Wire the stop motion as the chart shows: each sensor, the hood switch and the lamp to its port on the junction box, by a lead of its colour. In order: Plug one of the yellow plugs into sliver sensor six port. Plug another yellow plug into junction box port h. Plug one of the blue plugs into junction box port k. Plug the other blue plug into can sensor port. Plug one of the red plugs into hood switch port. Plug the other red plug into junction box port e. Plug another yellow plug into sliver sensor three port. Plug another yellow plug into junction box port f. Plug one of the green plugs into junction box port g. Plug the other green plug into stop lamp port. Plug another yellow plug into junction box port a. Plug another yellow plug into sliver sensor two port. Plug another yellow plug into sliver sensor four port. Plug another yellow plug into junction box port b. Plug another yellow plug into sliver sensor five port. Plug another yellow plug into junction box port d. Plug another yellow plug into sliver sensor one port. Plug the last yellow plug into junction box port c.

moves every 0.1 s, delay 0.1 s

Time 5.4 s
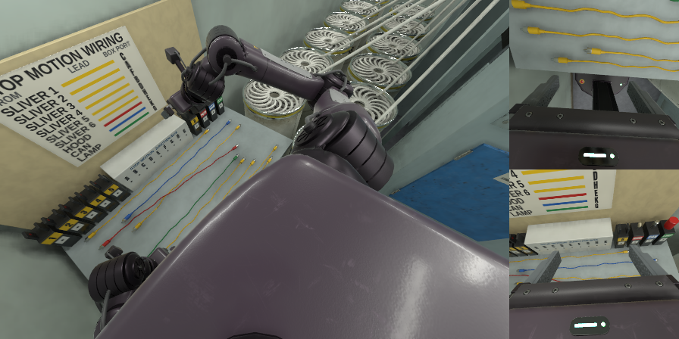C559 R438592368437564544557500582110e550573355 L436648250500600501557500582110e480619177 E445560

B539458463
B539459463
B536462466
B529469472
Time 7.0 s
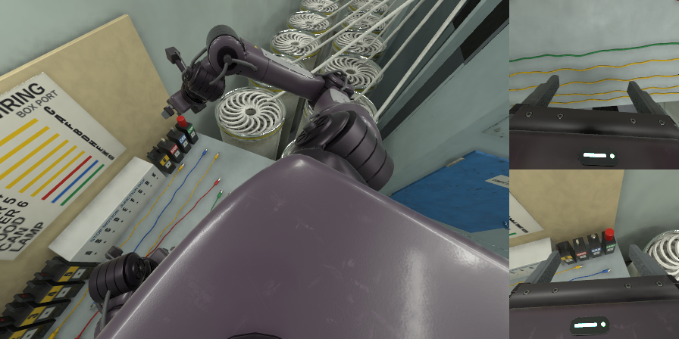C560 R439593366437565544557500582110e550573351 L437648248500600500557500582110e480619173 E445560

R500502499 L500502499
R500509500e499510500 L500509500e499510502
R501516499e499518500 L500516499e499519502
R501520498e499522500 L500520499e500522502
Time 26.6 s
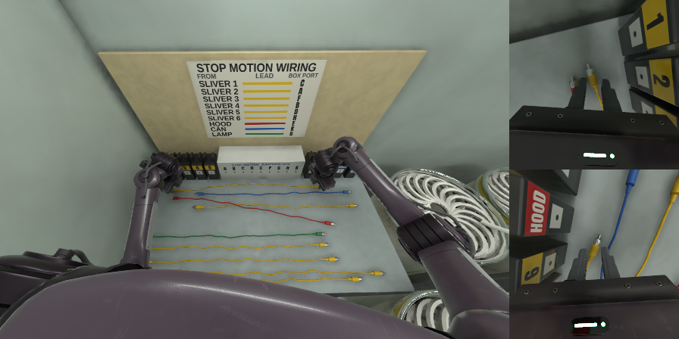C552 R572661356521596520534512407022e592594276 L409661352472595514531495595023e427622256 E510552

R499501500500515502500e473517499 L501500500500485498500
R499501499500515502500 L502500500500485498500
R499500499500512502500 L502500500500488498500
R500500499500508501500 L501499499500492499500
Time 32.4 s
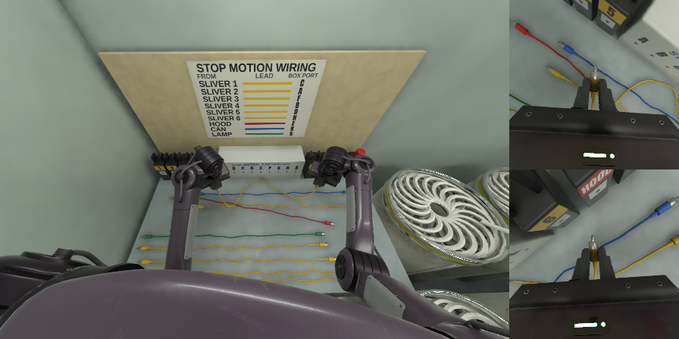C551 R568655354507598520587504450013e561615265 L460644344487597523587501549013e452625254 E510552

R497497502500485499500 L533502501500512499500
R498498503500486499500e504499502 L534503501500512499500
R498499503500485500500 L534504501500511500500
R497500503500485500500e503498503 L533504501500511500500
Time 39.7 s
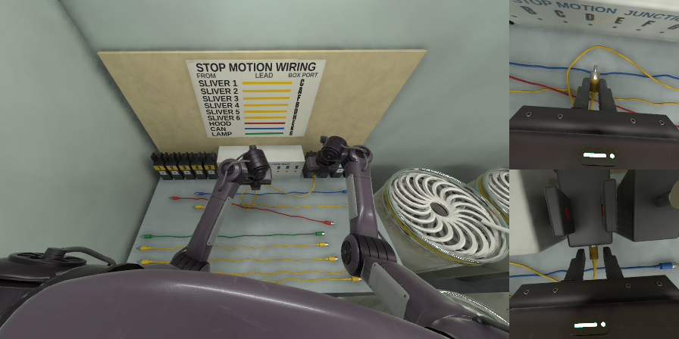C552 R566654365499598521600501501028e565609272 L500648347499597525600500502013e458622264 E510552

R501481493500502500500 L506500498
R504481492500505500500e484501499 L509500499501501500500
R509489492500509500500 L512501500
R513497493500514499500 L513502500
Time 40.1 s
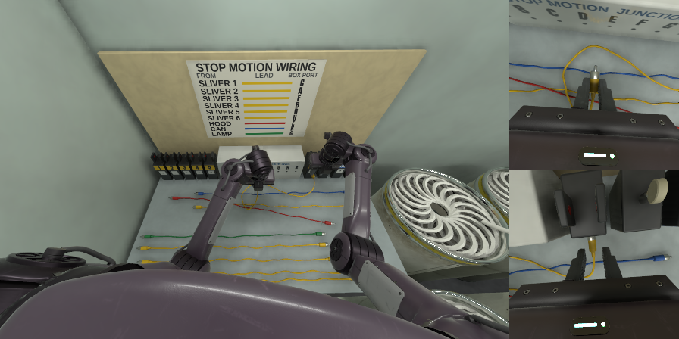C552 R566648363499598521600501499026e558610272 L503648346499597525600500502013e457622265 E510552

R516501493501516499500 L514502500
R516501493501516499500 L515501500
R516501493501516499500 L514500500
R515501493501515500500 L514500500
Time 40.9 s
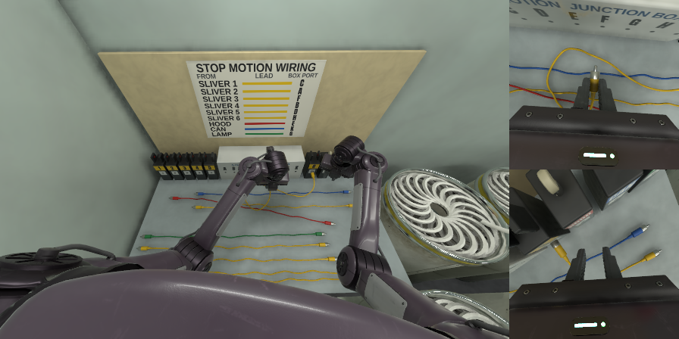C552 R580648357511597520588500452026e563614265 L516650347499597526600500501013e459619272 E510552

R515501492501516499500 L513502504
R515501493501515500500 L512501505
R514502493500515500500 L512502506
R512503494500516499500 L512502506
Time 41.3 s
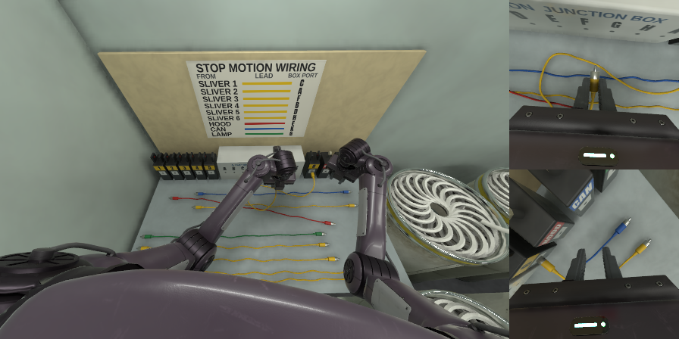C552 R587649354516597518574500432026e567616262 L522651350499597526600500501013e461617277 E510552

R510506496501516499500 L512502505
R509508497501516499500 L513502504501500499500
R508508497500516500500 L513502504
R508508497500515500500 L512502504
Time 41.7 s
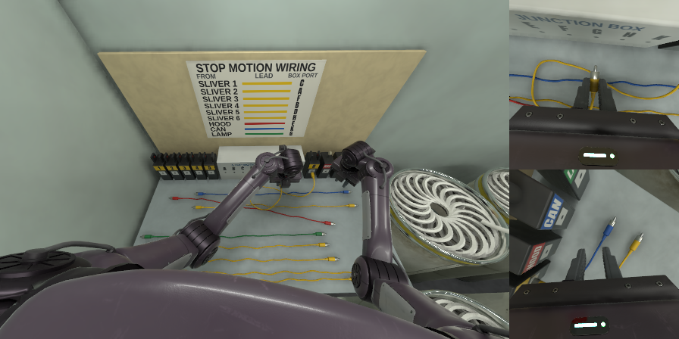C552 R592652353521597513555500416026e571616260 L528653352499596526600500501013e463614282 E510552

R508508498501515499500 L512502504
R508508498501516499500 L512502504
R508509498500516500500 L510502505
R508509498500515500500 L507501507
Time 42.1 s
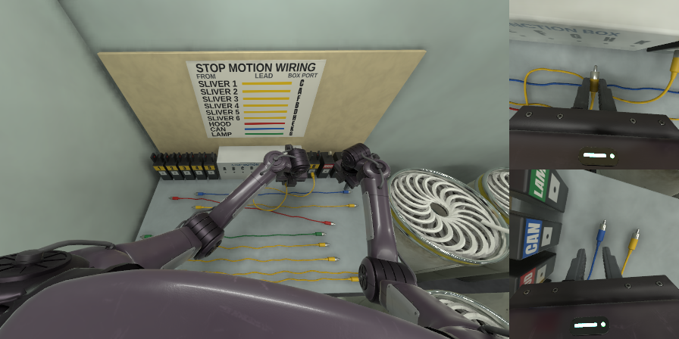C552 R597656352524597508533500405026e574615260 L534654355500596527600500501013e465611286 E510552

R508509497501515499500 L503499509
R507509497501515499500 L499499509
R506506498500512499500 L498498507
R504503498500508500500 L498499504
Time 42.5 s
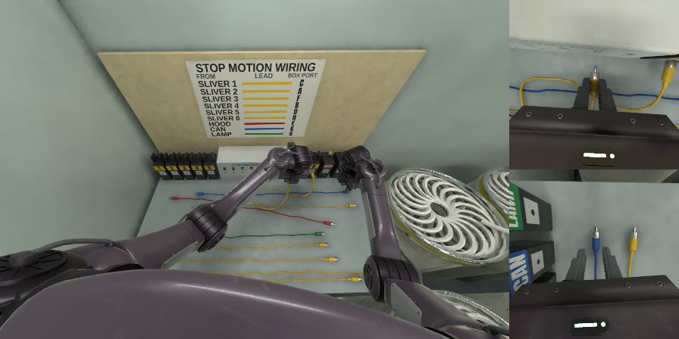C552 R600661351526597503509500400026e577614261 L536655359500596527600500501013e467608289 E510552

R501501498500504500500
hold
hold
hold
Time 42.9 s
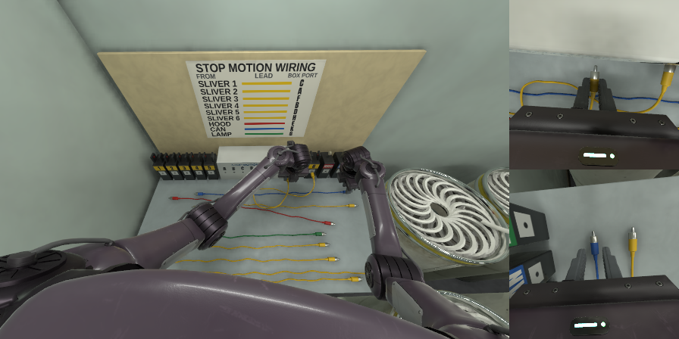C552 R602662351526597500501500400026e577613262 L536655360500596527600500501013e467607290 E510552

hold
hold
hold
L498498499
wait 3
L499499500
L500499500
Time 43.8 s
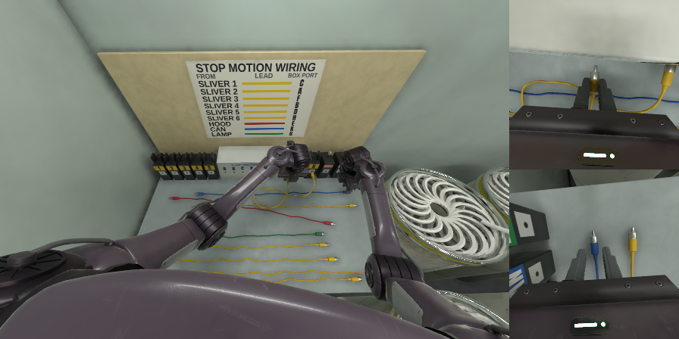C552 R602662351526596500502500400026e577613262 L536654360500596527600500501013e467607290 E510552

L500499501e504493508
L500500502
L500500502499500500500
L500499502
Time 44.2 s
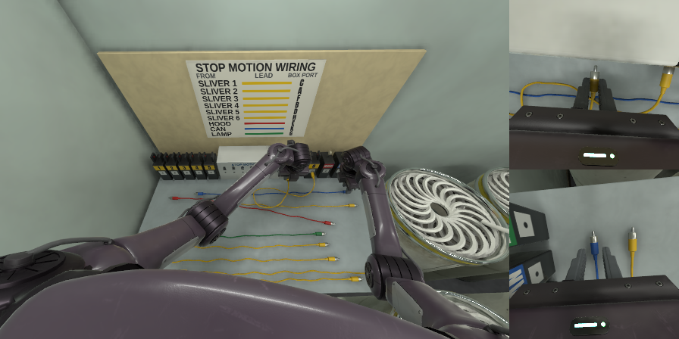C552 R602662351526597500502500400026e577613262 L536654361500596527600500501013e468606292 E510552

hold
L499499500
L499499500
hold
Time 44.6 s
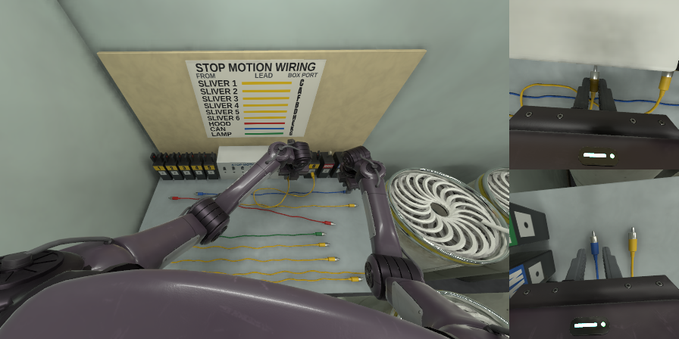C552 R602662351526597500502500400026e577613262 L537654362500597526600500501013e469605292 E510552

hold
L499498499
L498498500
L498498501
L498499502
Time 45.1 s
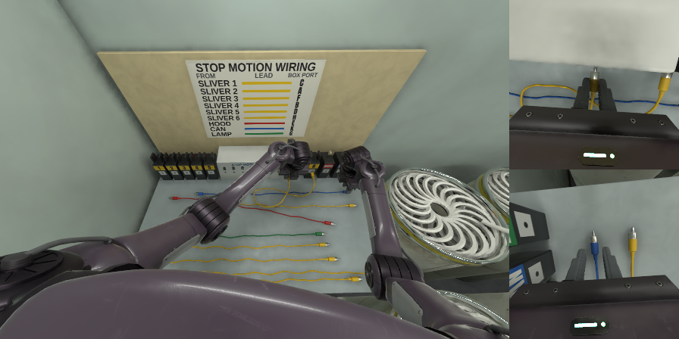C552 R602662351526597500502500400026e577613262 L537654362500597526600500501013e469604292 E510552

L499499502
L499499503
L499499505
L499499506
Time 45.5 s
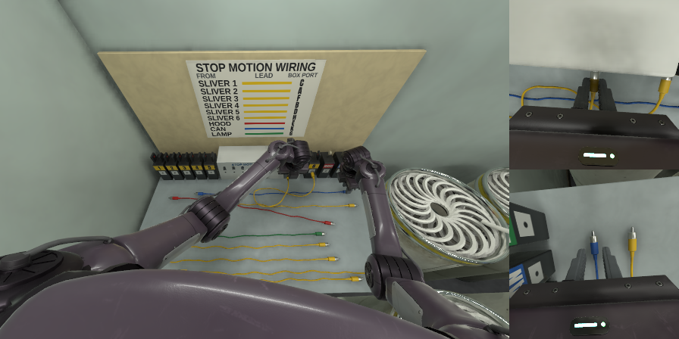C551 R602662351526597500502500400026e577613262 L536654363499597526600500501013e469604293 E510552

L499499506501500500500
L499500508
L499500509
L500500507
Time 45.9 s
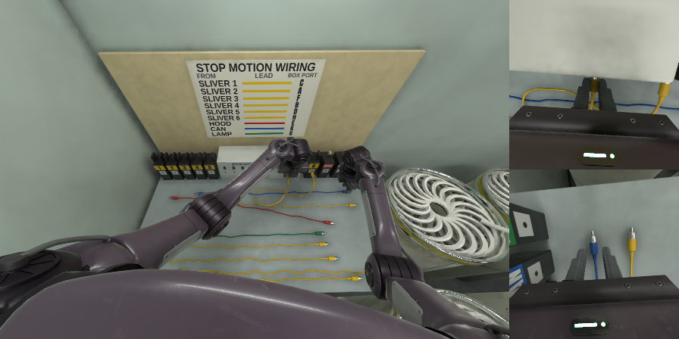C551 R602661351526596500502500400026e578613263 L536654366499597525600501502013e470602296 E510552

L499499507
hold
hold
hold
L500500506
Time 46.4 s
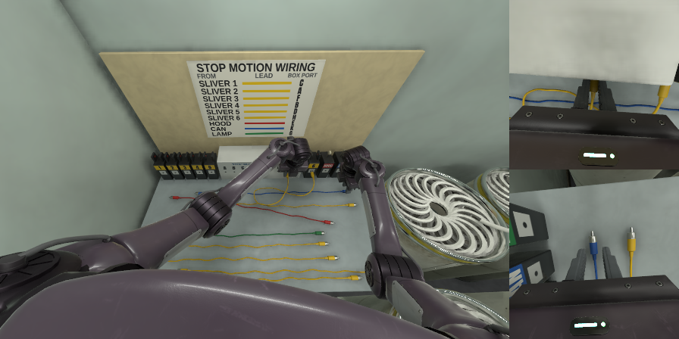C551 R602661352526596501502500400026e578613264 L537654366499597525600501501013e471601297 E510552

L500499504
L500499502
L500499500
L499499498
L499499497
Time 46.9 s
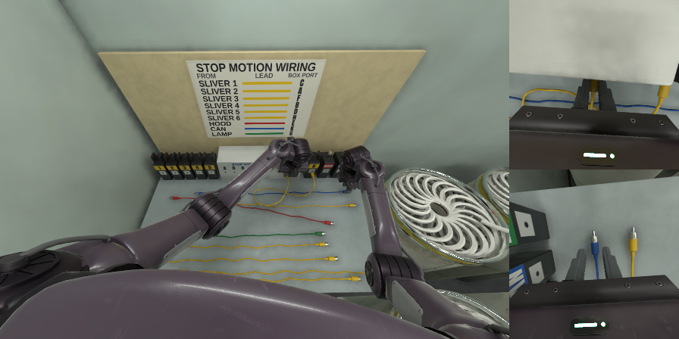C551 R602662351526596500502500400026e578613262 L537654365499597525600501502013e470602295 E510552

hold
hold
L499499497500500500515
L500499496500500500513
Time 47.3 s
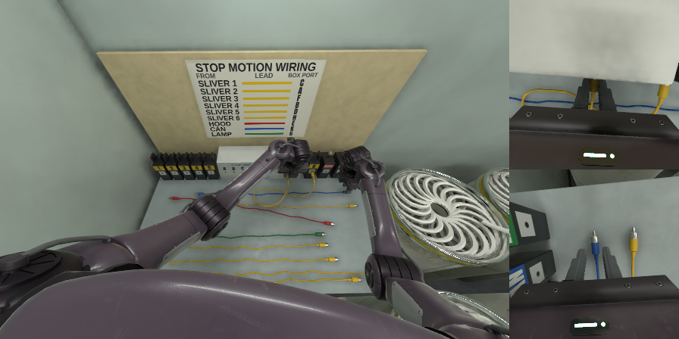C552 R602662351526597500502500400026e577613261 L536654364499596526600501502013e469603294 E510552

hold
hold
L499499496
hold
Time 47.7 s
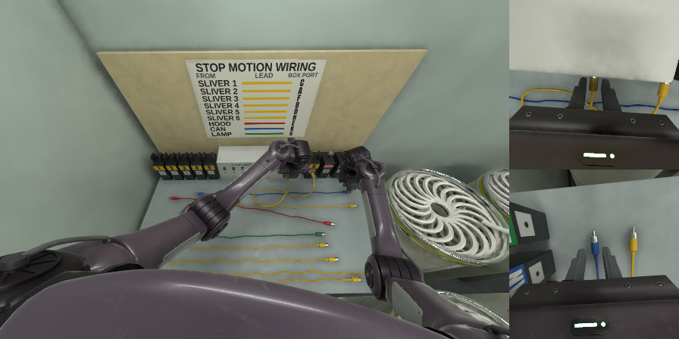C552 R602662351526597500502500400026e577613261 L537654364499596526600501502026e469603293 E510552

L498495498
L499486497
L495480493500499500500
L486480489500496500500
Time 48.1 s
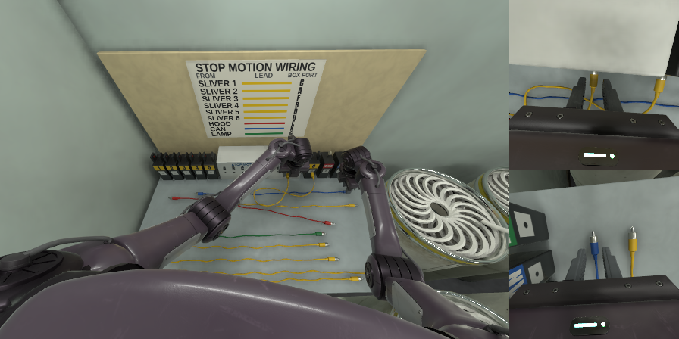C552 R602662351526597500502500400026e577613261 L536650363499596526600501502026e470604293 E510552

L476484486500492500500
L468491485500488500500
L463496485500487500500
L462497485500486500500
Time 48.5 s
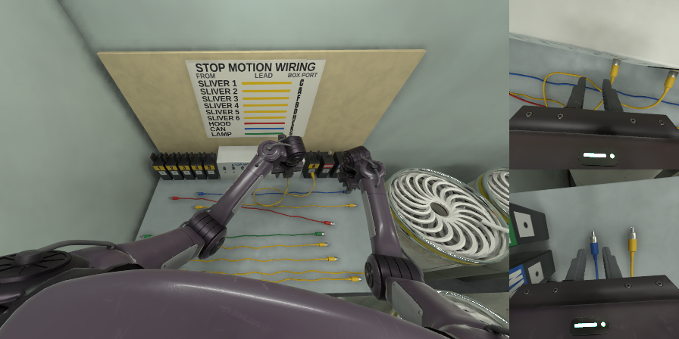C552 R602662351526597500502500400026e577613262 L525645357496596526599500515026e467610286 E510552

L462497485500486500500
L462498484500486500500
L463500486499486500500
L465502492499485500500
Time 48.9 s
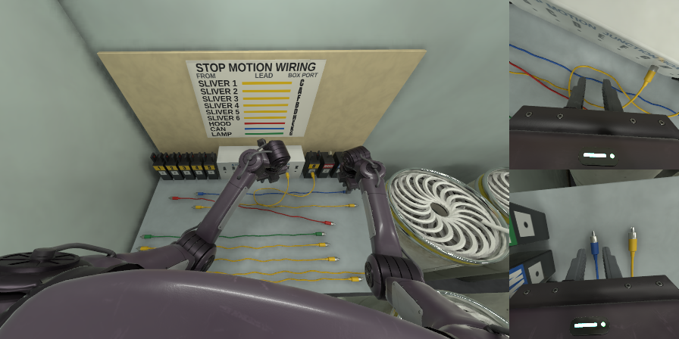C552 R602662351526597500502500400026e578613262 L509644351491597525593499536026e460618275 E510552

L466503496500484501500
L466503498500483501500
L466503498500483500500
L467503498500483500500e491502494
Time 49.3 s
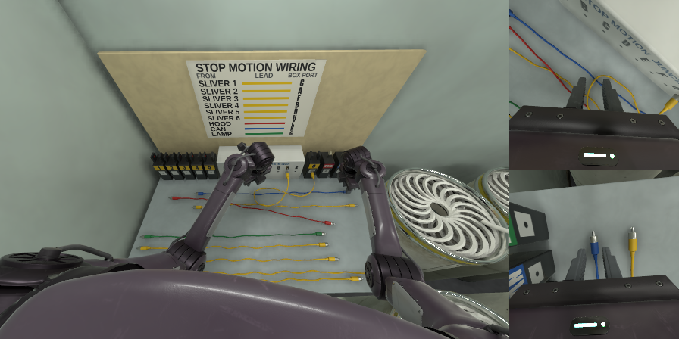C552 R602662351526597500502500400026e578613262 L494645349485597521582500558026e454621271 E510552

L467503497500483500500
L467503497500483500500
L467504497500484500500
L467504497500484500500
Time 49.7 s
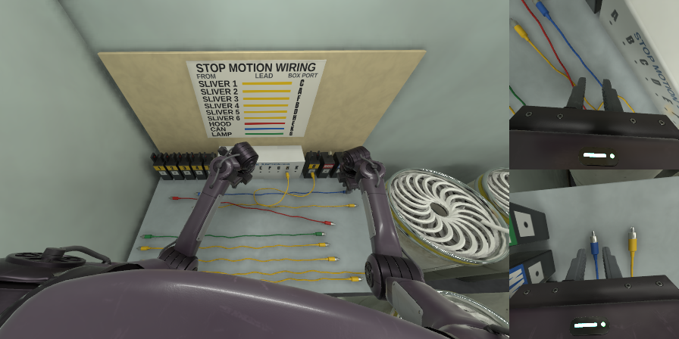C552 R602662351526596500502500400026e578613262 L480647349480597516564500577026e449622267 E510552

L467504497500483500500
L467504497500483500500
L467504498500484501500
L468504498500484501500
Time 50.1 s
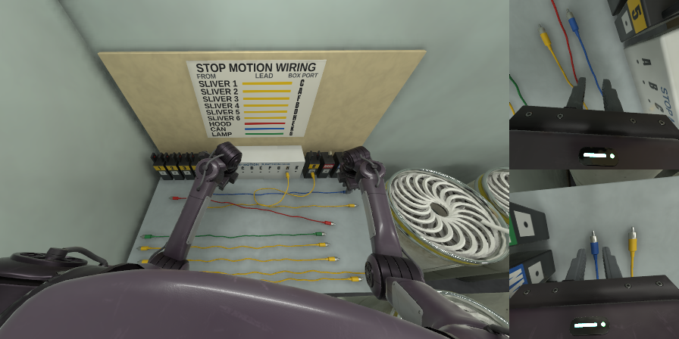C552 R602662351526596500502500400026e578613262 L465649348477597511542500591026e444623264 E510552

L469508498500484500500
L469515500500484500500
R499499499 L469520502500485500500
L468521502500485500500
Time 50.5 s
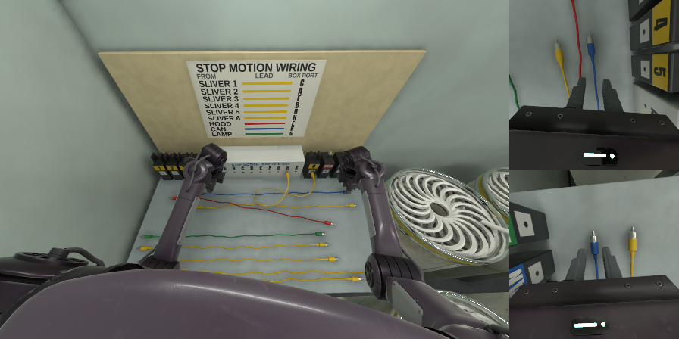C552 R602662351526596500502500400026e578613262 L452654348475597505518500598026e439623263 E510552

L472519502500487500500
L479514501501490500500
L488508500501494500500
hold
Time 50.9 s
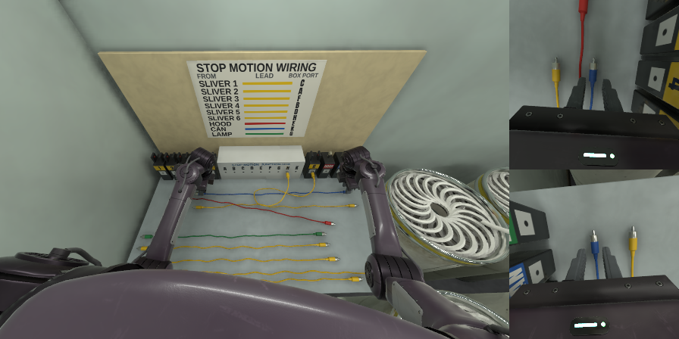C552 R602662351526596500502500400026e578613262 L441662349475597500500500600026e435623262 E510552

hold
L500499499
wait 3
L501499499
hold
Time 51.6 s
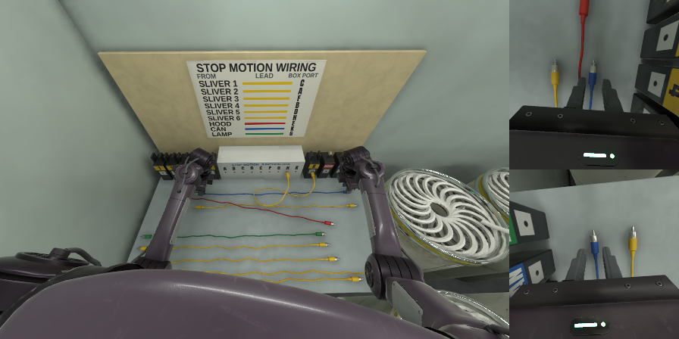C552 R602662351526596500502500400026e578613262 L440662349475597500499500600026e434623262 E510552

hold
hold
R500501499 L499501498500500500495
R501503499 L498503498
R501504498 L497504497
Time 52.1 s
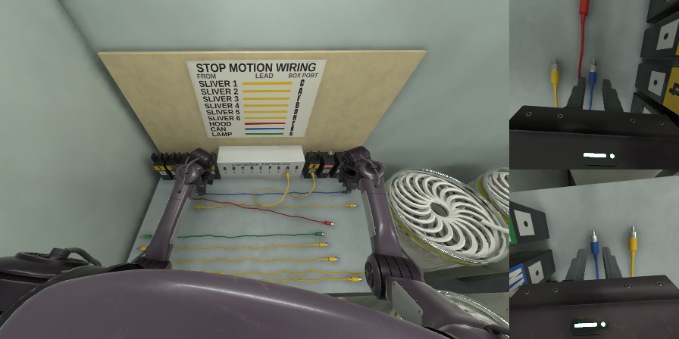C552 R602662351526596500502500400026e578613262 L441663349475597500500500600026e434623262 E510552

R501506498501501500500 L497505497500499501505
R502507498 L498506497
R503506498 L498506498
R502506499 L498506499
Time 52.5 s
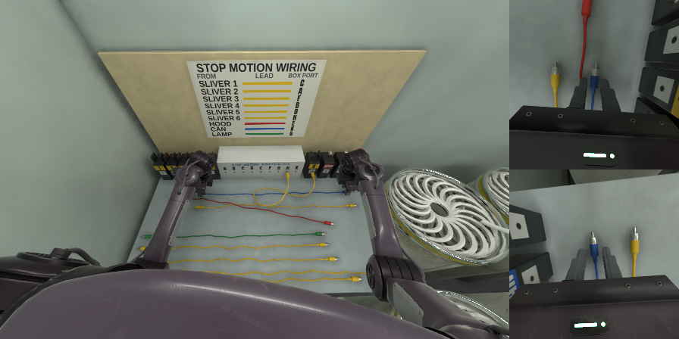C552 R603665351526596501501500400026e579613261 L439665348474596500498500600021e433623261 E510552

R502507499 L498506499
R502505499 L499504499
R501502499 L499502499
R500500499 L499503499
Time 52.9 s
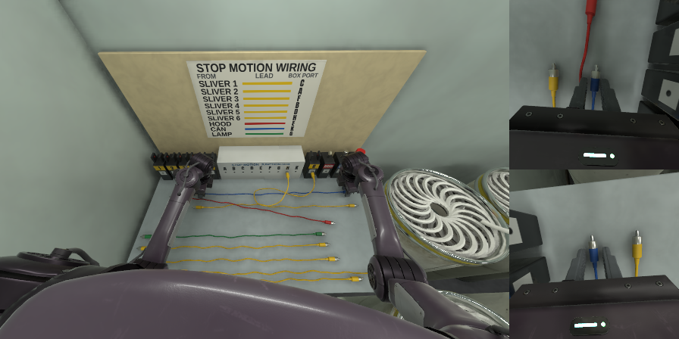C552 R604668351526596501501500400026e579613261 L439667348474596500499500600021e432623261 E510552

hold
hold
R499500499500500500474 L499502499500500500479
hold
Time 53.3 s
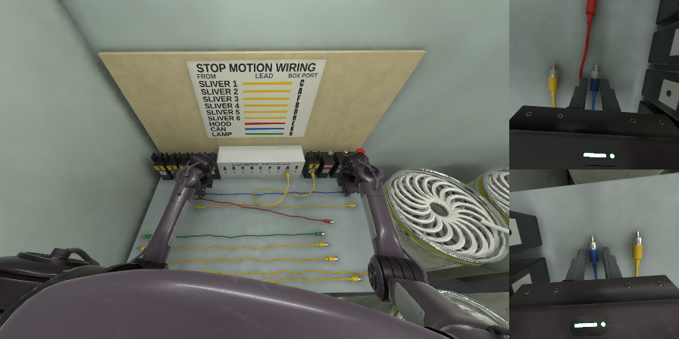C551 R604668351526596501501501400026e579613262 L439668348474596500499500600021e432623261 E510552

hold
hold
hold
hold
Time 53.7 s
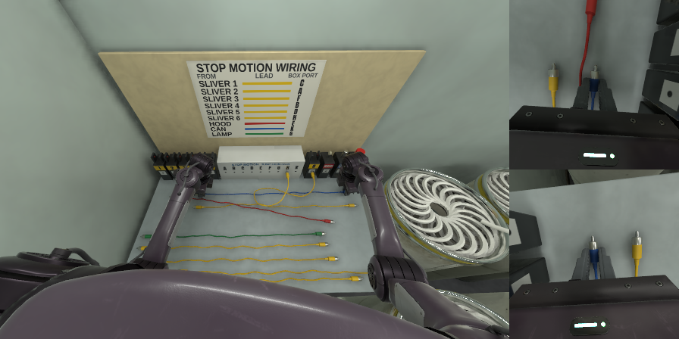C551 R604668351526596501501501400013e579613261 L439668348474596499498500600014e432623261 E510552

hold
hold
R499496500500498500500 L501494499500502500500
R499492499500496500500 L504486498500505500500e508501502
R499486499500495501500 L507475497500507500500
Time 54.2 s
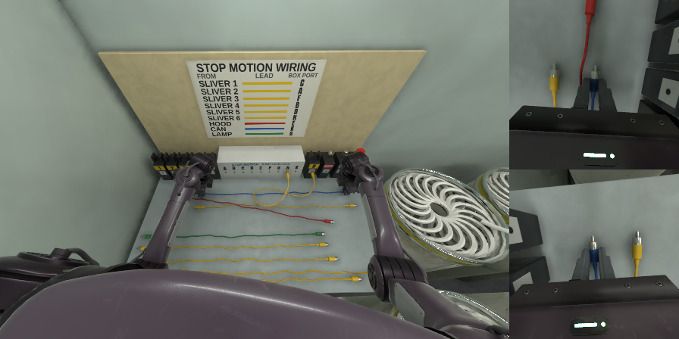C552 R604667351526596501503500400013e579613261 L439666348474596500501500600013e432623261 E510552

R498483498500493501500 L509469496500508499500
R498484498500490500500 L515476497500512499500
R498489499500489500500 L522485499500515500500
R498493500500488500500 L525489501500516501500
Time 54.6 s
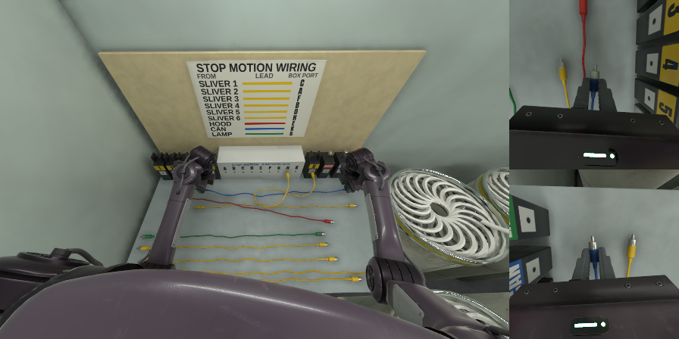C551 R603661351525597505516501401013e578614260 L445656347475597505517500598013e437624260 E510552

R498496500500488500500 L525490502500516500500
R498496499500488500500 L525490501500516500500
R499496499500487500500 L526490500500516500500
R499496500500487500500 L527490500500516499500
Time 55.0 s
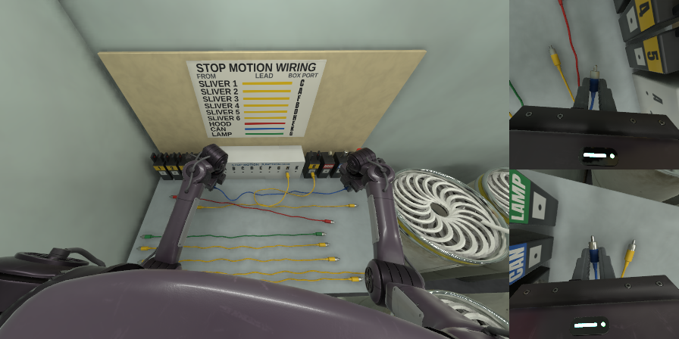C552 R602659351524597509534500406013e577615259 L456651348476596511541500591013e440624261 E510552

R499497500500488500500 L526490501500516499500
R498497500500488500500 L526491502500517500500
R498497500500487500500 L526492502500516500500
R498497500500487500500e501498503 L526491501500516500500
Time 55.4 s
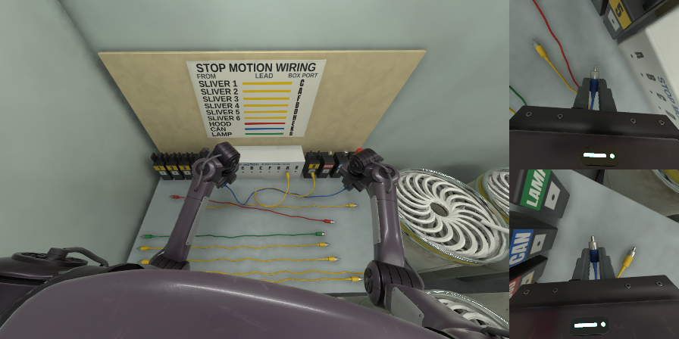C552 R602658351522597513550500413013e577615258 L467648349479597516560500580013e445623263 E510552

R498496500500488500500 L525490500500516499500
R499496500500488500500 L526491500500516499500
R498497499500487500500 L528492501500515500500
R498497499500487500500 L530496502501512499500e514497510
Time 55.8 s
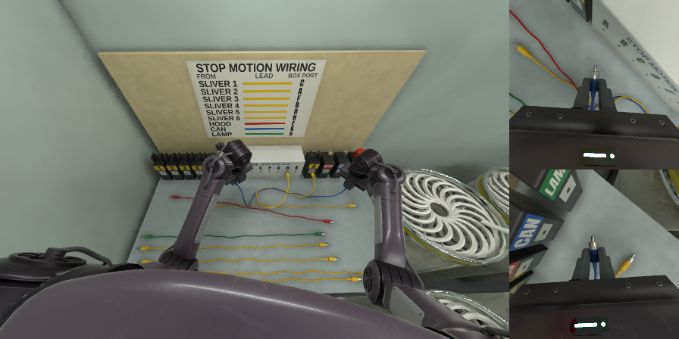C552 R602657352519597517566500425013e576615258 L479644350484597520578500562013e450623265 E510552

R497497500500488500500 L531500501501508498500
R497496501501488500500 L533500501501506498500
R497496500500487500500 L533501501501506497500
R497497499500487500500e502496506 L532501501501506497500
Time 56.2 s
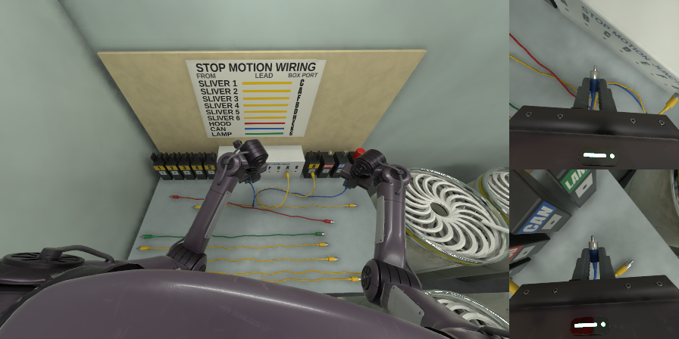C552 R601656352515597521579501439013e575615258 L493643351489597523586498550013e455621269 E510552

R497496499500488500500 L531501501501506497500
R498496500500488500500 L532501503501506498500
R498496501500488500500 L534502503501506498500
R498497501500487500500 L534502503501506497500
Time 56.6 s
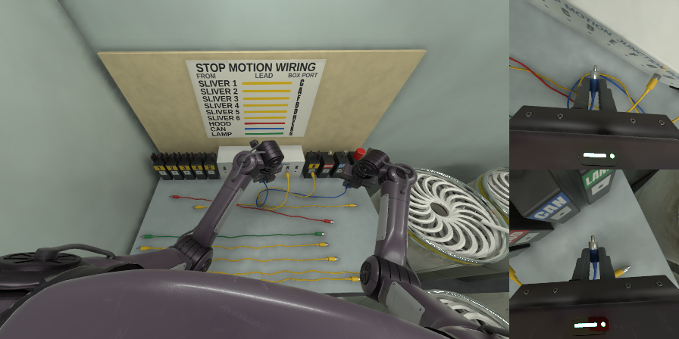C552 R600655352511597524590501456013e575615260 L508644352494597525591495542013e458619273 E510552

R497498502500487500500 L533501503501507497500
R497499503500488500500 L532501502502507497500
R498499504500488500500 L532502502502507498500
R497499504500487500500 L531506502501509498500
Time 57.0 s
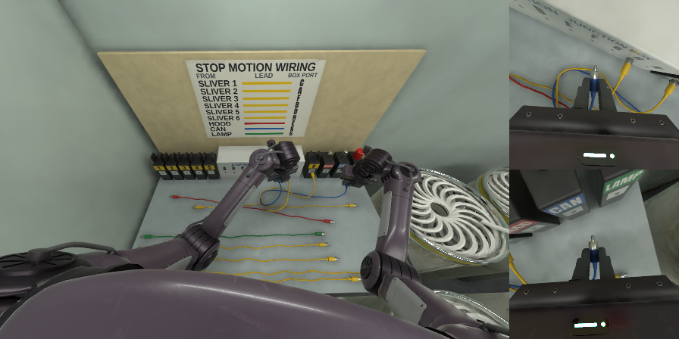C552 R599655354506597525597501476013e575613262 L525645353501596527595490531013e462616279 E510552

R497499504500487500500 L529509502500512499500
R497500505501487500500e504495505 L529511502500513499500
R497500505501488500500 L529511503500513499500
R497499508501492500500 L525512506500512500500
